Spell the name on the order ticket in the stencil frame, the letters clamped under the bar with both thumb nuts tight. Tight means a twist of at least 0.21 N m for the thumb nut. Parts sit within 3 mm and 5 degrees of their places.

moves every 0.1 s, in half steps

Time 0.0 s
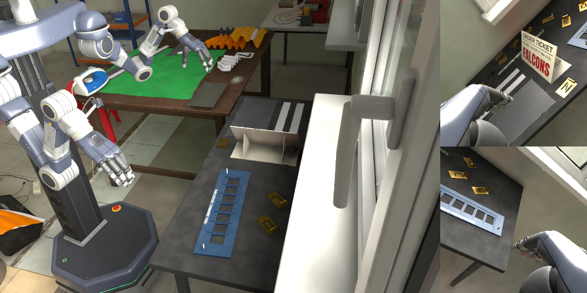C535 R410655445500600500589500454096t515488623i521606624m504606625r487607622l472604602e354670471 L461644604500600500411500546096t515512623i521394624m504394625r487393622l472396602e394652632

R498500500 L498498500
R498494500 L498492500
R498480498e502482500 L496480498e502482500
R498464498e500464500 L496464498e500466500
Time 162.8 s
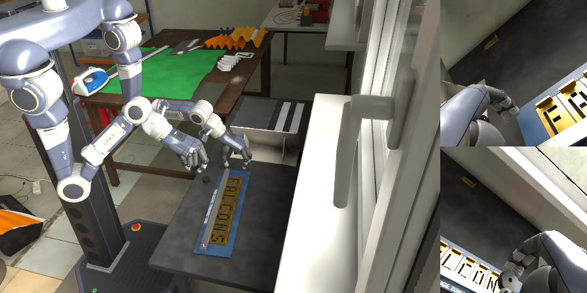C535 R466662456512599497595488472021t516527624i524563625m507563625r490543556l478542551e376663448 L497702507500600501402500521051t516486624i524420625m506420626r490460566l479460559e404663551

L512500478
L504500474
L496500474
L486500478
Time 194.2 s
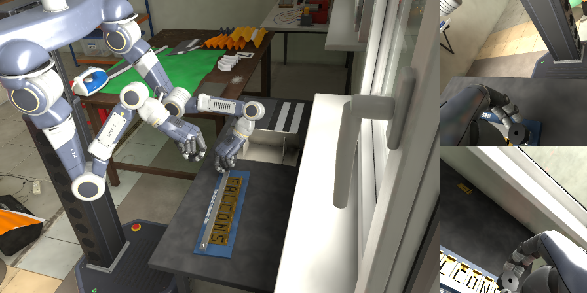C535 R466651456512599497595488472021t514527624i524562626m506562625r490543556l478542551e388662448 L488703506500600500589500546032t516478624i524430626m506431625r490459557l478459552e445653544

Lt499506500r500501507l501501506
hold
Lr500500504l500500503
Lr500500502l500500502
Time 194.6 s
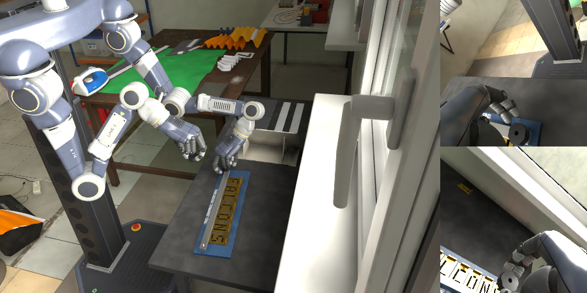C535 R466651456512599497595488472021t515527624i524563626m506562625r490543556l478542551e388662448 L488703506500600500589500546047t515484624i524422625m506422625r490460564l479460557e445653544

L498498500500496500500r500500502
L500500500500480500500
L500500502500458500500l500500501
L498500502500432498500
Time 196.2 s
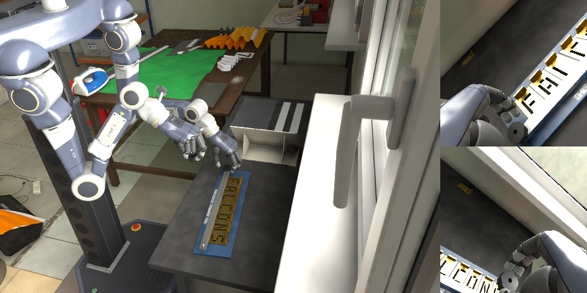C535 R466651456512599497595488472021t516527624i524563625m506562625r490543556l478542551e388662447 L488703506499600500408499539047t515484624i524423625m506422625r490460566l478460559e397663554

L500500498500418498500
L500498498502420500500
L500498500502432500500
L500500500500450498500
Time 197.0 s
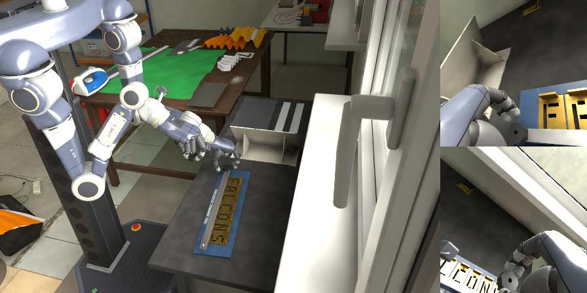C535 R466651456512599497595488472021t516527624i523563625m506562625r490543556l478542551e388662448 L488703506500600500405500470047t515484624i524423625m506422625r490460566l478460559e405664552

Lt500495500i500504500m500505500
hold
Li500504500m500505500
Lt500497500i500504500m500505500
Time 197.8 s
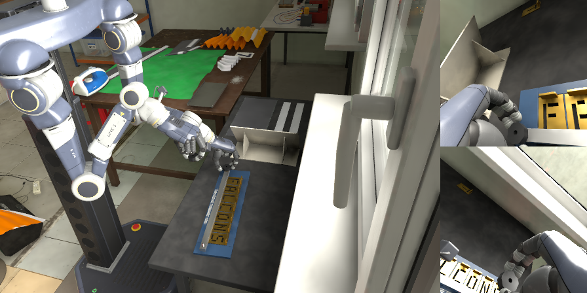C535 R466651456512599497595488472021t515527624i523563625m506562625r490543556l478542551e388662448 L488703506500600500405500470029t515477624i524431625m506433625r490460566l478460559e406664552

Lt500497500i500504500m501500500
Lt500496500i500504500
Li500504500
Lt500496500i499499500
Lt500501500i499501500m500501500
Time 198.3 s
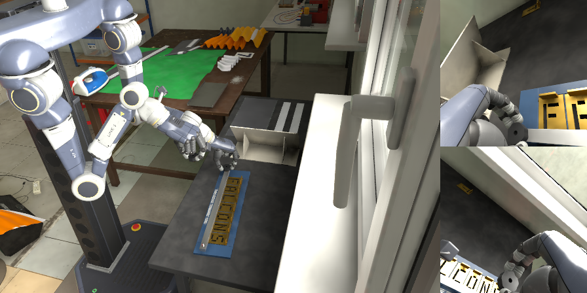C535 R466651456512599497595488472021t515527624i523563625m506562625r490543556l478542551e388662448 L488703506500600500405500470024t515472624i524434625m507433626r490460566l478460559e406664552

Lt501488497i498507498m499507497r500500499l501500499
Lt502478492i498514496m499512495r500500497l501500497
Lt502474490i498515495m499514494
Lt502475491r500500497
Lm500513495r500500497l501500498
L498498500500504500500l501499498
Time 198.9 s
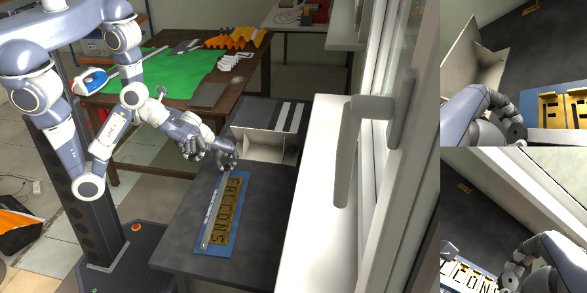C535 R466651456512599497595488472021t515527624i523563625m506562625r490543556l478542551e388662448 L488703506500600500405500470019t515470624i524436625m506435625r490460562l479460556e406664552

L498498500500518500500r500500497l500500498
L498500500500534500500r500500497l500500498
L498500500500552500500
L498498500500568500500r500499498l500499498
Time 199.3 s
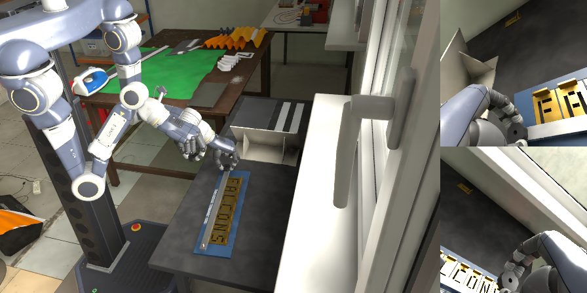C535 R466651456512599497595488472021t515527624i523563625m506562625r490543556l478542551e388662448 L488703506500600501400500495019t516470624i524436625m506435625r490460559l479460553e401663554

L498500500500574500500t502473490i498514495r500499498l500499498
L498500500500574500500t502470487i497516494m499515494
L498498500500574500500t501475491i498513496m499512496r500499499l500499499
L498500500498574500500l500499499
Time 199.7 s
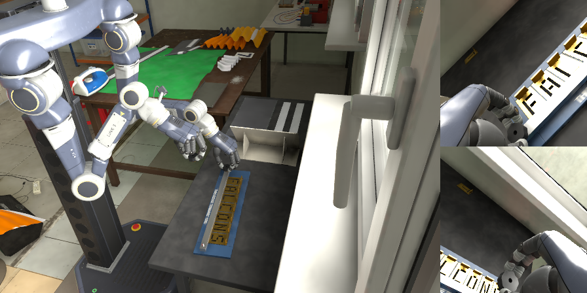C535 R466651456512599497595488472021t515527624i523563625m506562625r490543556l478542551e388662448 L488703506499600501413499549019t517470624i523437625m506435625r490459557l478459551e397663553

L498500500498574500500r499499499
L498500500500574500500t499475491r499499499
L498500500500576500500t499472489i498514495m500513495r499499499
L498500500500576500500t497474489m501512495
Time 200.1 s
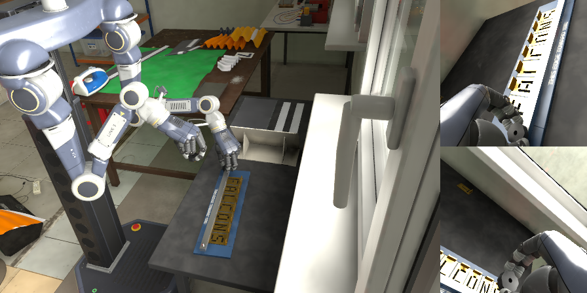C535 R466651456512599497595488472021t515527624i523563625m506562625r490543556l478542551e388662448 L488703506500600501452499588018t519470624i524437625m505437625r490458556l478458551e405664550

L498500498500574500500t497470487i497516494m501513494r500499500
Rt500512497 L498500498500574500500t497467485i497517493m500514493
L498500498500574500500t496465484i497518493m499515493
L498500498500570500500
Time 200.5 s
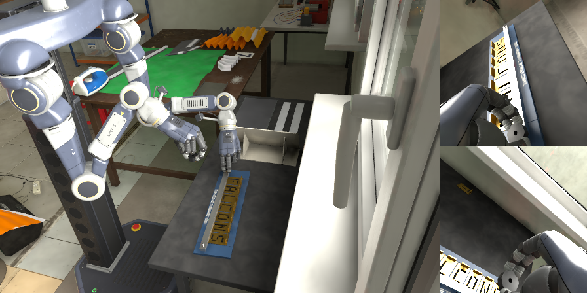C535 R466651456512599497595488472021t515527624i523563625m506562625r490543556l478542551e388662448 L488703506500600501506499600017t521469624i523437625m505438624r490457556l478458551e420662547

L498498498500552500500t494466484
L498498500500536500500
L498500500500528500500t491466484m501513494
L498498500500498500500
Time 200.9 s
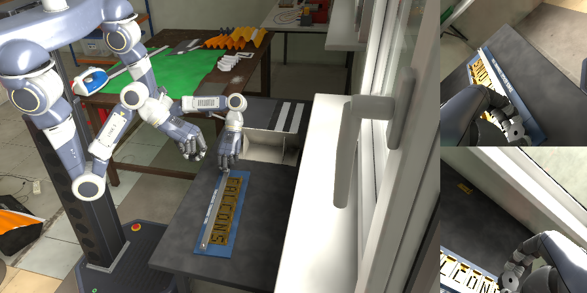C535 R466651456512599497595488472021t515527624i523563625m506562625r490543556l478542551e388662448 L488703506500600500536500593016t523469623i523437625m504439624r490457556l478458551e428660546

Lt489467484i498519493
hold
hold
Lt489466484
hold
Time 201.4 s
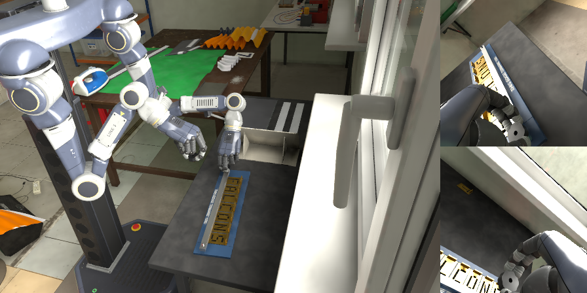C535 R466651456512599497595488472021t515527624i523563625m506562625r490543556l478542551e388662448 L488703506500600500530500595016t522469624i523437625m505438625r490457556l478458551e427661546

L498498500500518500500t488466483
L498498500500538500500
L498498498500550500500
L498498498500552500500
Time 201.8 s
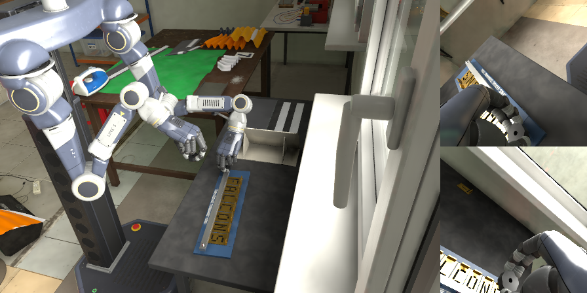C535 R466651456512599497595488472021t515527624i523563625m506562625r490543556l478542551e388662448 L488703506500600500555500583016t522469624i523437625m505438625r490457556l478458551e433659546

L498498498500536500500
L498498498500516500500
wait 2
Lt492477491i499512496m501509496
Lt497495498i500503499m500502499
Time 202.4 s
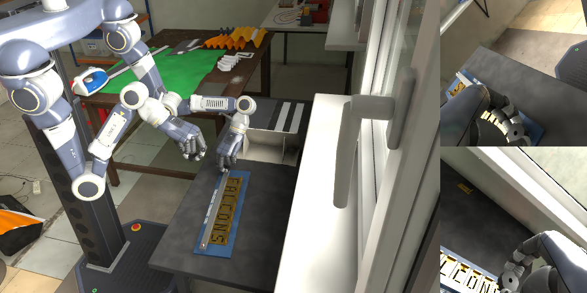C535 R466651456512599497595488472021t515527624i523563625m506562625r490543556l478542551e388662448 L488703506500600500564500577016t522469623i523437625m505438625r490457556l478458551e436657545

Lt500501500i500499500m500499500
Lt499502500i500498500m500497500
Lt498503500i500496500m500496500
Lt497505500i500495500m500494500r500500501l500500501
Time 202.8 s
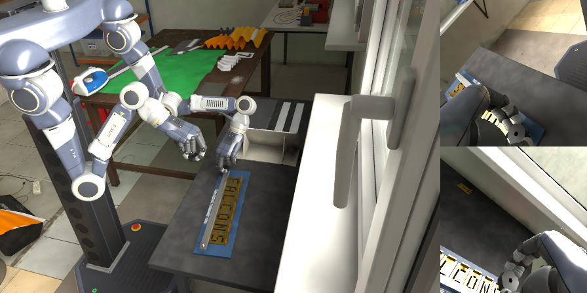C535 R466651456512599497595488472021t515527624i523563625m506562625r490543556l478542551e388662448 L488703506500600500564500576022t524472624i523434625m505435625r490457556l478458551e436657545

Lt494512500i500490500m500489500r500503503l500502504
Lt492512500m501491500r500502506l500501503
Rt502512497 Lt494507501m501494501r500500504l501502505
Lt497501501r500500503l500500503
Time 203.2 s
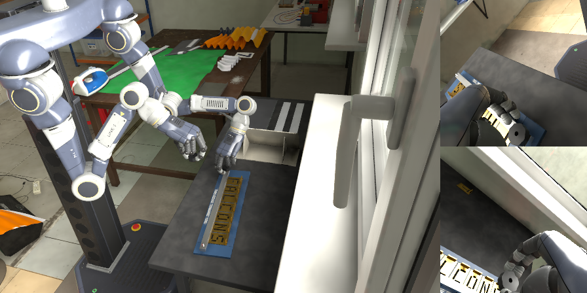C535 R466651456512599497595488472021t515527624i523563625m506562625r490543556l478542551e388662448 L488703506500600500565500576044t516484624i523425625m506425625r490459561l478460555e437657545

Lr500500502l500500503
Lr500500502l500500502
R498504496500498500500 Lr500500502
R498518484500494500500 Lr500500502l501500501
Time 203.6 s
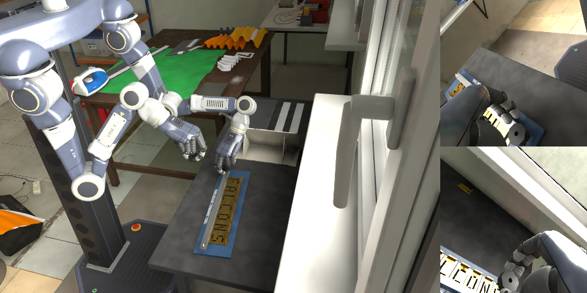C535 R466651456512599497595488473021t515527624i523563625m506562625r490543556l478542551e387662447 L488703506500600500565500576043t516483625i523424625m506424626r490459564l478460558e437657545

R500536468500486500500 L498494500r500500502l501500501
R502564448500476500500 L498476500
R502584432500468498500 L496460502500494500500r500501501l500501501
R502592424500466498500 L490454508500474500500r500501501
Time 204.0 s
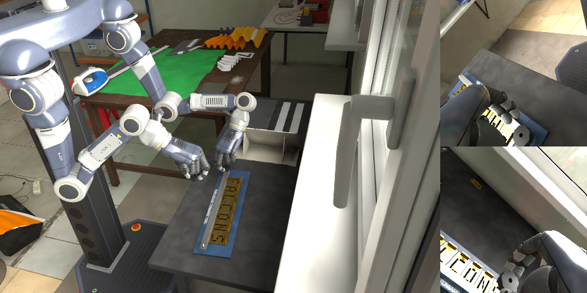C535 R466665445512599499599488490021t515527624i523563625m506562625r490543556l478542551e373664449 L488698506500600500563500578043t516483625i523424625m506424626r490459565l479460559e436657545

R505594422500464498500 L486456512500454500500
R507596422500464498500 L484468514500440500500
R510594424500466498500 L484478514500432500500
R508584434500468498500 L482480514500430500500
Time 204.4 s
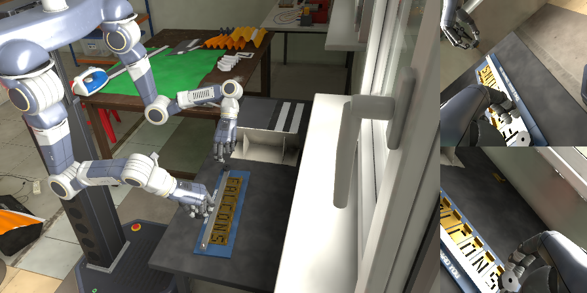C535 R468686428512599503598488516021t515527624i523563625m506562625r490543556l478542551e372664451 L485691509500600500525500597043t516483625i523424625m506424626r490460566l478461559e424662547

R504570446500474498500 L482480514500430500500
R500548464498484498500 L482480514500430500500
R498528482498490500500 L484480514500430500500
R498516494 L484480516500430500500
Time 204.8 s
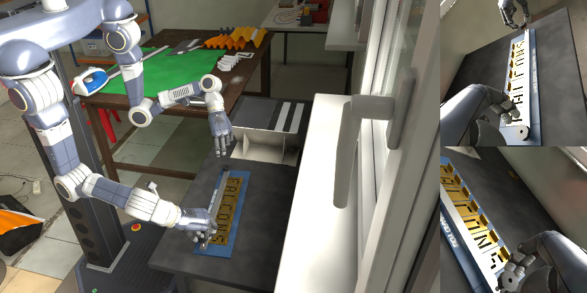C535 R469698419512599504595487530021t515527624i523563625m506562625r490543556l478542551e377664449 L481687512500600500471500596043t516483625i523424625m506424626r490460566l478461559e407664549

L484480516500430500500
R500500502 L484480514500430500500
L484480512500432498500
R498500500 L486482510500440498500
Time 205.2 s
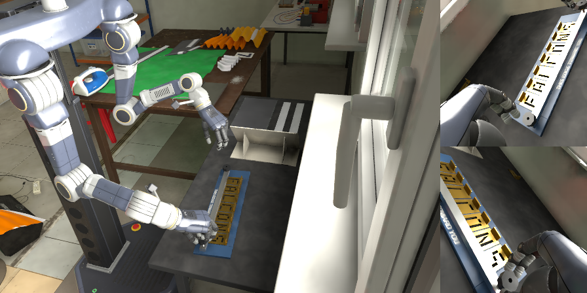C535 R469699419512599504594488530021t515527624i523563625m506562625r490543556l478542551e377664449 L478682515500600500426500567043t516483625i523424625m506424626r490460566l478461559e393662553

L488484508500450500500
L490490506500464500500
L494494504500476500500
hold
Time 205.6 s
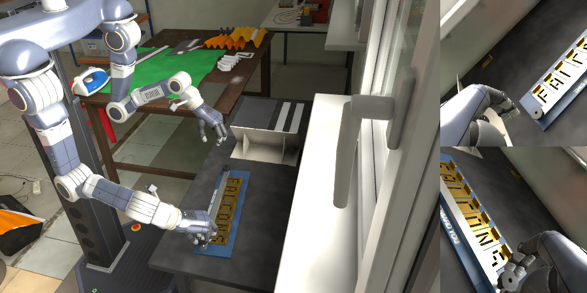C535 R469699419512599504594488530021t515527624i523563625m506562625r490543556l478542551e377664449 L477680517501600500410501543043t516483625i523424625m506424626r490460566l478461559e388661555

L496498502
L498500502500500500500
hold
L498500500
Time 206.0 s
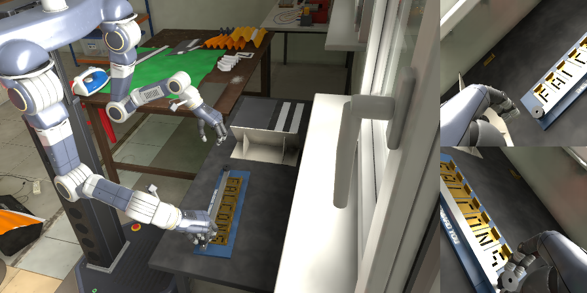C535 R469699419512599504594488530021t515527624i523563625m506562625r490543556l478542551e377664449 L476680517501600500409501542043t516483625i523424625m506424626r490460566l478461559e388661555

R500498504498500506500
R500498506496500510500
R500500504496500506500
hold
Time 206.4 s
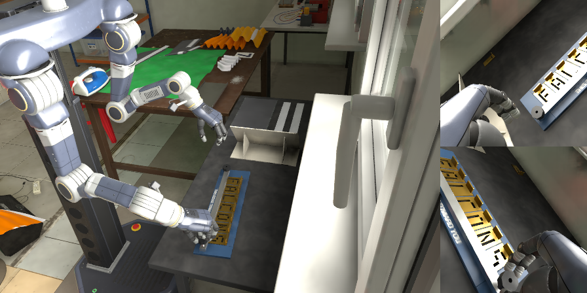C535 R469699420507600502595493531021t515527624i523563625m506562625r490543556l478542551e378664448 L476680517501600500409501542043t516483625i523424625m506424626r490460566l478461559e388661555

hold
hold
R498500500
R498502498
R496502498
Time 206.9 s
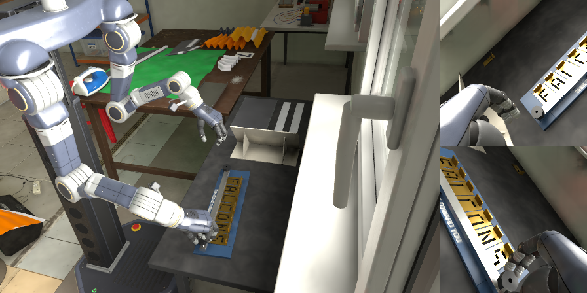C535 R469699420507600502595493531021t515527624i523563625m506562625r490543556l478542551e378664448 L476680517501600500409501542043t516483625i523424625m506424626r490460566l478461559e388661555

R498502500
R498504502
R498504502
hold
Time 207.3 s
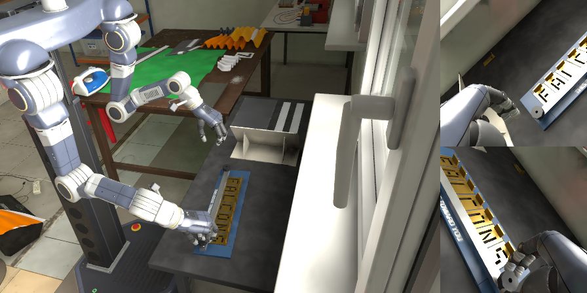C535 R469700420507600502595493531021t515527624i523563625m506562625r490543556l478542551e378664448 L476680517501600500409501542043t516483625i523424625m506424626r490460566l478461559e388661555

R500502500
R500504500
hold
R498502500
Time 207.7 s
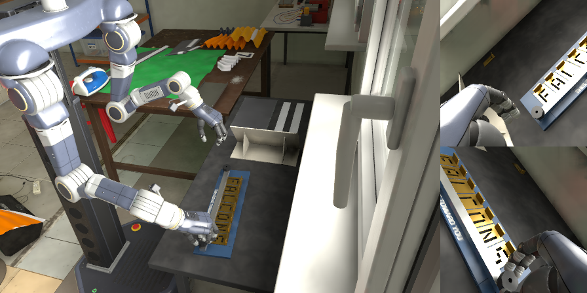C535 R469701420507600502595493531021t515527624i523563625m506562625r490543556l478542551e378664448 L476680517501600500409501542043t516483625i523424625m506424626r490460566l478461559e388661555

R498502502
hold
R498500502
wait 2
R498500502500520500500
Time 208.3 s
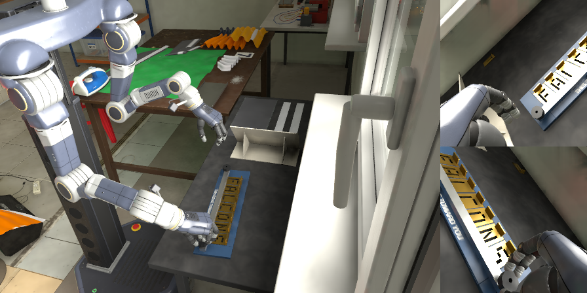C535 R469702420507600502596493528021t515527624i523563625m506562625r490543556l478542551e377664448 L476680517501600500409501542043t516483625i523424625m506424626r490460566l478461559e388661555

R498500502500542500500
R498500500500560502500
R498502500500572502500
R498502500498576500500
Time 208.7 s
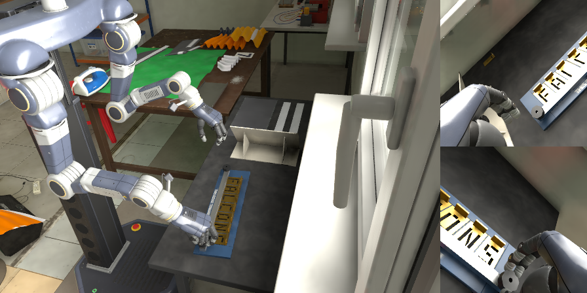C535 R469702420506600499598494481020t514527624i524563625m506563625r490543556l478542551e370663452 L476680517501600500409501542043t516483625i523424625m506424626r490460566l478461559e388661555

R496502500498576500500
R496502500500576500500
R496502502500578500500
R496502500498582500500
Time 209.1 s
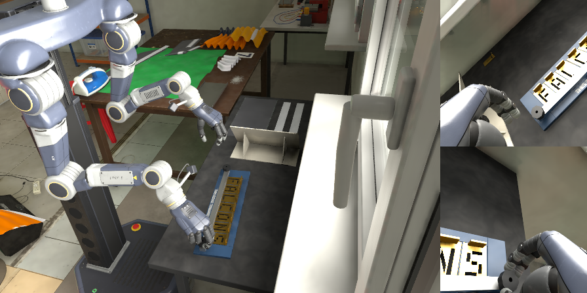C535 R469702420505600496571493430020t514528624i524563625m506563625r490543556l478542551e369663451 L476680517501600500409501542043t516483625i523424625m506424626r490460566l478461559e388661555

R496502500498588502500
R496500500500594502500
R496502500500598502500
R494502500500598502500
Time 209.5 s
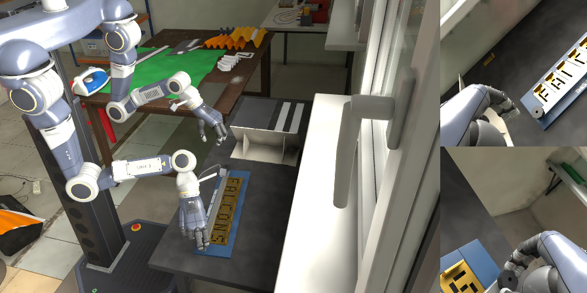C535 R468702419501600493508493401020t515528624i524563625m506563625r490543556l478542551e385663447 L476680517501600500409501542043t516483625i523424625m506424626r490460566l478461559e388661555

R494500500500598502500
R496500500500598502500
R496500500500596502500
R496500500500596502500
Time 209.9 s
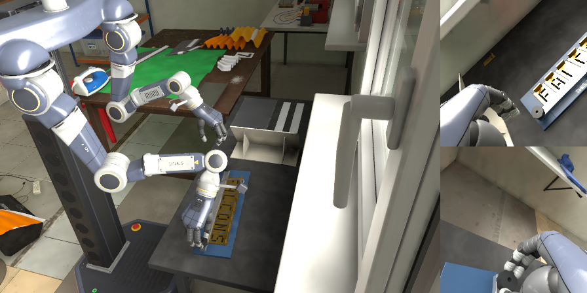C535 R468702420495600494438493422020t516527624i524563625m506562625r490543556l478542551e407656448 L476680517501600500409501542043t516483625i523424625m506424626r490460566l478461559e388661555

R496500500500584500500e578454515
R494500500502564500500i499494499m500498500e558462526
R494500502502538500500
R494500502500516500500
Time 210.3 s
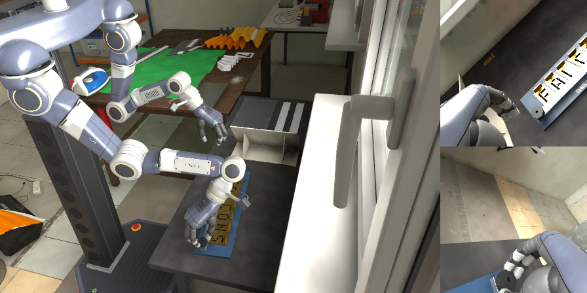C535 R468701420493600497412492453020t516527624i524563626m506561625r490543556l478542551e420648452 L476680517501600500409501542043t516483625i523424625m506424626r490460566l478461559e388661555

hold
hold
R498498500500500500500
hold
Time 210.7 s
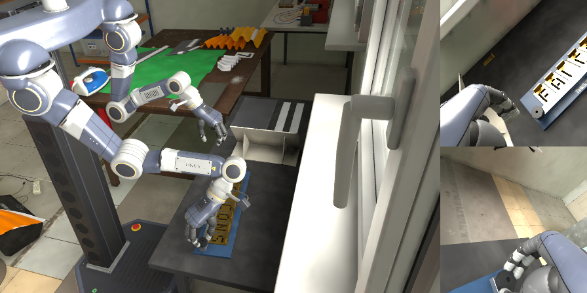C535 R468701420493600496412492454020t516527624i524563626m506561625r490543556l478542551e420648452 L476680517501600500409500542043t516483625i523424625m506424626r490460566l478461559e388661555

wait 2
Rt500510497i499494498
R496500500t500504499i499498499m500499499
R496502498t500499500i500501500m500501500
R496500498502498498500t500498500i500502500m500502500
Rt500497500i500503500m500504500
Rt500497500i500505500m500505500
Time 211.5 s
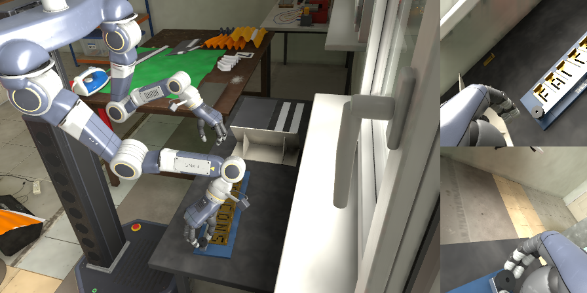C535 R467702420493600497412493453025t516524624i524565626m506563625r490543556l478542551e420648452 L476680517501600500409501542043t516483625i523424625m506424626r490460566l478461559e388661555

Rt500490500i500512500m500513500r500500503l500499503
Rt499489500i500514500m500516500r500498506
Rt499492500m500512500r500499504l501498506
Rr500497504
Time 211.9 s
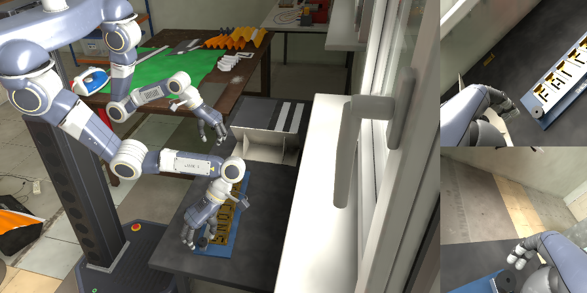C535 R468702420493600497412493453050t515513624i524579626m506579625r490542561l478540555e420648451 L476680517501600500409501542043t516483625i523424625m506424626r490460566l478461559e388661555

Rr500498504l500500503
Rl500500502
Rt500501500
Rr500501502
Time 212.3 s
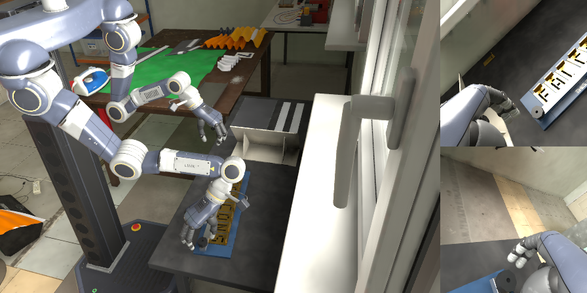C535 R468702420493600497412493453052t515513624i524580626m506580625r490540565l479539559e420648451 L476680517501600500409501542043t516483625i523424625m506424626r490460566l478461559e388661555

R498500500500496500500l500500501
R498498500500474500500
R498498500500448498500
R498498502502428498500
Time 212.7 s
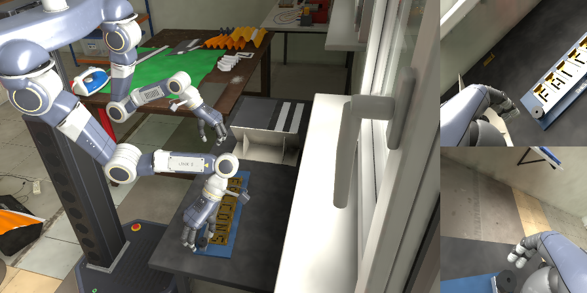C535 R468702420495600496428494431052t515513624i524580626m506580625r490541566l478539560e415652452 L476680517500600500409500542043t516483625i523424625m506424626r490460566l478461559e388661555

R498498502502416498500
R498500500502412498500
R498500500502412498500
R498500500504412500500
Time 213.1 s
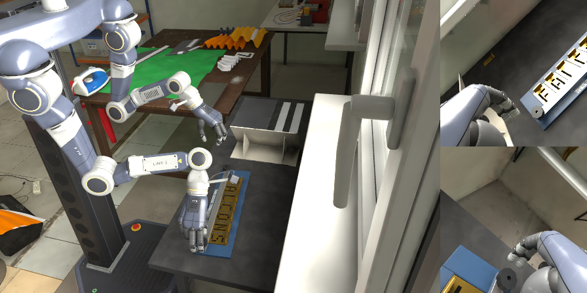C535 R468702420499600496487496401052t515513624i524580626m506580625r490541566l478539560e396660450 L476680517501600500409501542043t516483625i523424625m506424626r490460566l478461559e388661555

R498500500504412500500
R500500500502410498500
R498500500502410500500
R498500500502412500500
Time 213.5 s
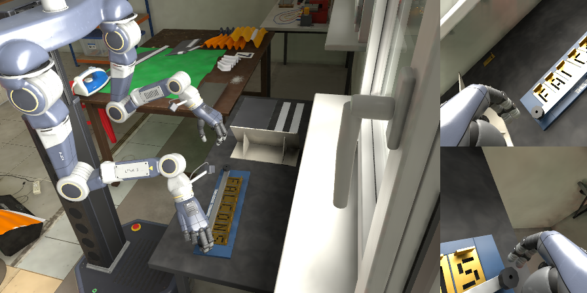C535 R468702420500600498546498411052t515513624i524580626m506580625r490541566l478539560e378664449 L476680517501600500409501542043t516483625i523424625m506424626r490460566l478461559e388661555

R500500500504414500500
R500498498502424500500
R500498498502440500500
R498500498502466500500
